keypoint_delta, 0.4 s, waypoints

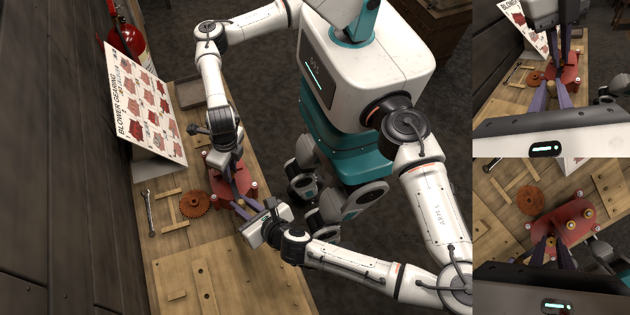R -82 878 490, -1 100 0, 44 0 90, 25. L -54 863 389, -50 56 66, 80 2 59, 23. Base. Camera 1824, -6 85 53, 100 7 0

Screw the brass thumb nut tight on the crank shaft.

R500500500501500537502500463 L500500500482499486519500514 B500500500
